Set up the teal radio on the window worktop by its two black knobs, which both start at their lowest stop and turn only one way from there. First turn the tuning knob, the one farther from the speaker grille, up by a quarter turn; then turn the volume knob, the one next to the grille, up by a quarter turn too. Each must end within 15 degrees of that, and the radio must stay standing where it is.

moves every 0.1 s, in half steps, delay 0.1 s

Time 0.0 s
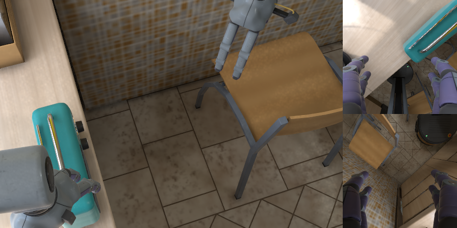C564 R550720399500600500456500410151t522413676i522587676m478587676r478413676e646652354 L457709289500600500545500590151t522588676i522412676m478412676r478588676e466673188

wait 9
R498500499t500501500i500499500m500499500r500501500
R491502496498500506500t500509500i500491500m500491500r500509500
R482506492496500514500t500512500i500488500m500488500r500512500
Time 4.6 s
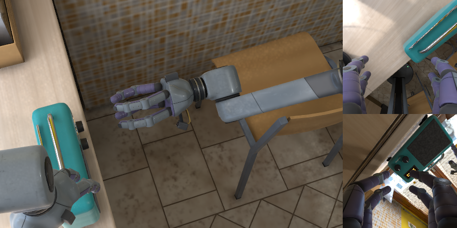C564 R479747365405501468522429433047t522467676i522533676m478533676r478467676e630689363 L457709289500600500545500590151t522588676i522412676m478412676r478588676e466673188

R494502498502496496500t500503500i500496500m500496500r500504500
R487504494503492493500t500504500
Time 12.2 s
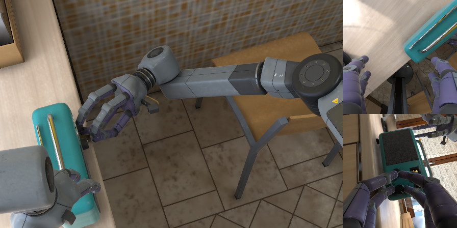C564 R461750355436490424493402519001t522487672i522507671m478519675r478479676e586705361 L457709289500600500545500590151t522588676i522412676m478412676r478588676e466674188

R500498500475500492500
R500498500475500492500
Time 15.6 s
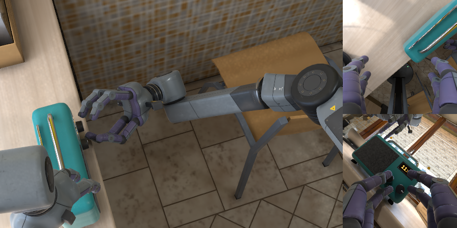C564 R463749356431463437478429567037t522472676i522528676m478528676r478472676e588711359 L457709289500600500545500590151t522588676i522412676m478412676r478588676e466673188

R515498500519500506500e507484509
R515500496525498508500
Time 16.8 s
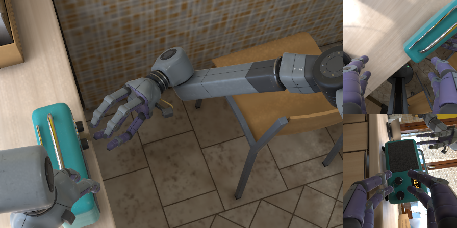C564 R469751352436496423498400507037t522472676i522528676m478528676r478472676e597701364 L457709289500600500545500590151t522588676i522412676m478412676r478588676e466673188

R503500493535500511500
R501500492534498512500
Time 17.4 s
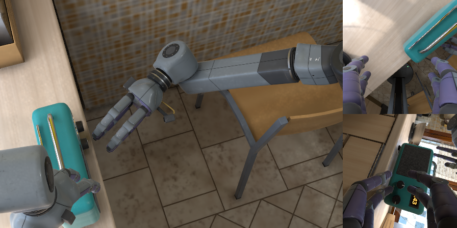C564 R470752349436518426511406468037t522472676i522528676m478528676r478472676e604695366 L457709289500600500545500590151t522588676i522412676m478412676r478588676e466673188

R501500492535500511500
R499500493533500510500
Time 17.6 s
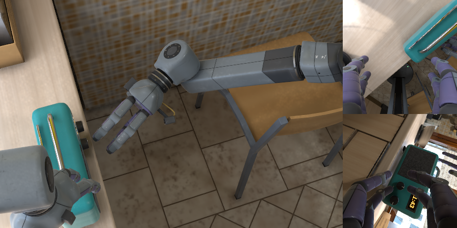C564 R470752348434525429515412456037t522472676i522528676m478528676r478472676e607693366 L457709289500600500545500590151t522588676i522412676m478412676r478588676e466673188

R497500492531500509500
R497500492526500509500
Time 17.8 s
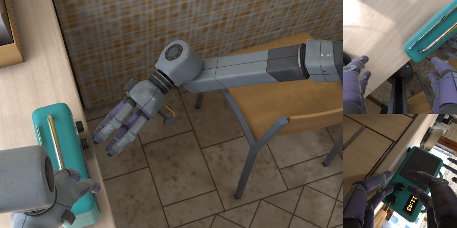C564 R470753347433531432518418445037t522472676i522528676m478528676r478472676e609691367 L457709289500600500545500590151t522588676i522412676m478412676r478588676e466673188

R497502492523500508500
R496502494517500505500
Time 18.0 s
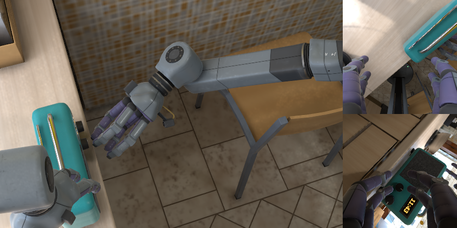C564 R470753346432535435521425437037t522472676i522528676m478528676r478472676e611690367 L457709289500600500545500590151t522588676i522412676m478412676r478588676e466673188

R497500497510500502500
hold
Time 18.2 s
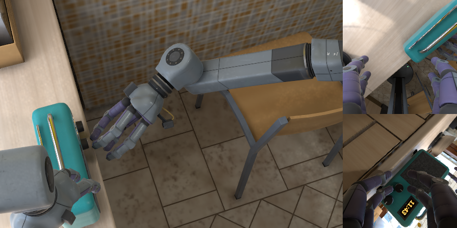C564 R469753346432537437522429433037t522472676i522528676m478528676r478472676e612690367 L457709289500600500545500590151t522588676i522412676m478412676r478588676e466673188

hold
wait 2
R496500498
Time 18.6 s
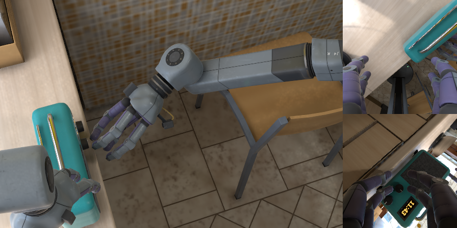C564 R469753346432538438522429433037t522472676i522528676m478528676r478472676e612690367 L457709289500600500545500590151t522588676i522412676m478412676r478588676e466673188

R493502495
R492504494
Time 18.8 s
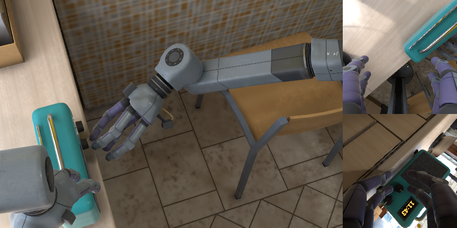C564 R469753346432538438522429433037t522472676i522528676m478528676r478472676e612690367 L457709289500600500545500590151t522588676i522412676m478412676r478588676e466673188

R491502496
R490500498
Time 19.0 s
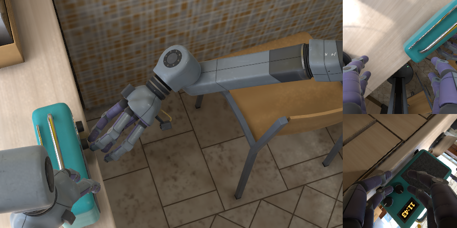C564 R468754345432538438522429433037t522472676i522528676m478528676r478472676e611690367 L457709289500600500545500590151t522588676i522412676m478412676r478588676e466673188

R490500498
R489502495
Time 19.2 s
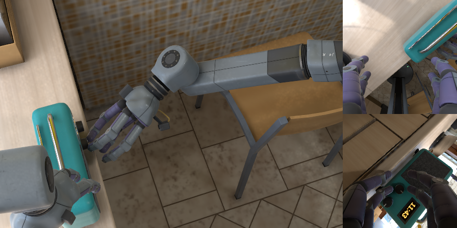C564 R467754345432538438522429433037t522472676i522528676m478528676r478472676e610690367 L457709289500600500545500590151t522588676i522412676m478412676r478588676e466673188

R491502496
R493502497
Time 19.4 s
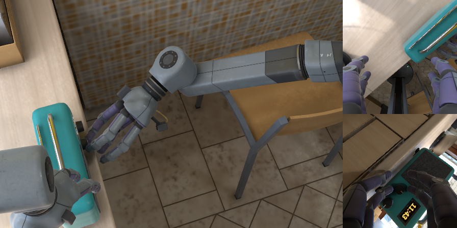C564 R465754344432538437522429433037t522472676i522528676m478528676r478472676e609691367 L457709289500600500545500590151t522588676i522412676m478412676r478588676e466673188

R497500497
hold
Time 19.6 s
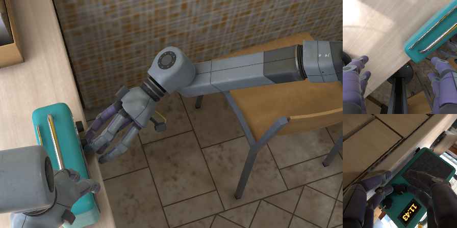C564 R465754344432538438522429433037t522472676i522528676m478528676r478472676e608691367 L457709289500600500545500590151t522588676i522412676m478412676r478588676e466673188

hold
hold
R497498501t500505500i500495500m500496500r500505500
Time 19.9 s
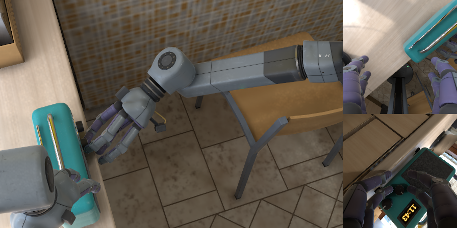C564 R465754344432538438522429433037t522472676i522528676m478528676r478472676e608691367 L457709289500600500545500590151t522588676i522412676m478412676r478588676e466673188

R497498503
Rt500505500i500495500m500496500r500505500
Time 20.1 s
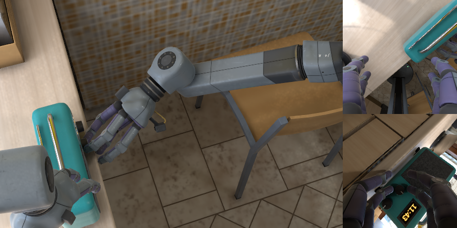C564 R464754344432538438522429433032t522475676i522526676m478526676r478474676e608691367 L457709289500600500545500590151t522588676i522412676m478412676r478588676e466673188

Rt500505500i500495500m500496500r500505500
Ri500496500m500496500r500504500
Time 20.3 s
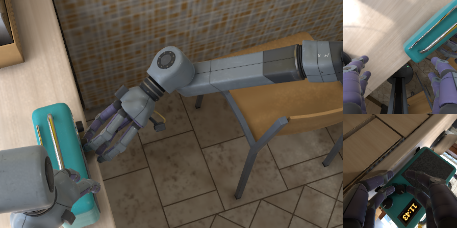C564 R464754344432538438522429433026t522477676i522523676m478524676r478477676e608691367 L457709289500600500545500590151t522588676i522412676m478412676r478588676e466673188

Rm500496500r500501500
Rt500502499i500497499m500497499r500504499
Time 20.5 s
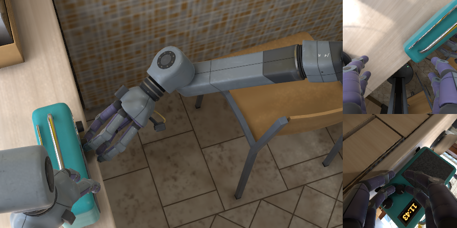C564 R464754344432538438522429433020t522480676i522520676m478522676r478478676e608691367 L457709289500600500545500590151t522588676i522412676m478412676r478588676e466673188

Rt500505498i500492497m500492497r500510497
Rt500501500i500499500m500497500r500503500
R498500499494500498500t500499501r500503500
